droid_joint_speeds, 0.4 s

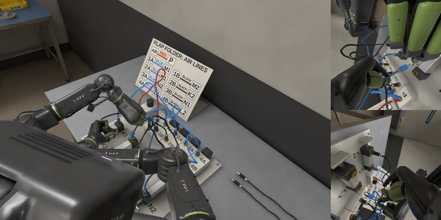R joints 65 -13 -95 85 -4 -101 21, 484 129 145, 67 -61 -42, 67 74 0, 0, tips 15 36 124, 16 56 125, 6 43 74, -10 40 66, -22 39 59. L joints 69 25 -63 69 -72 77 68, 550 37 149, 36 -39 -85, 73 68 0, 0, tips 15 -40 125, 17 -52 126, 6 -45 63, -10 -43 55, -22 -42 51. Torso joints 461. Base. Camera -16 -129 826, 70 8 -71, 17 -98 6

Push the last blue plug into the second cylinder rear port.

[-0.10, 0.10, 0.06, 0.12, -0.11, 0.02, -0.08, 1.00, 0.000, 0.000, 0.000, 0.000, 0.000, 0.000, 0.000, 0.000, 0.000, 0.000, 0.000, 0.000, 0.000, 0.000, 0.000, 0.00, 0.00, 0.00, 0.00, 0.00, 0.00, 0.00, 1.00, 0.000, 0.000, 0.000, 0.000, 0.000, 0.000, 0.000, 0.000, 0.000, 0.000, 0.000, 0.000, 0.000, 0.000, 0.000, -0.002, 0.000, 0.000, 0.000]
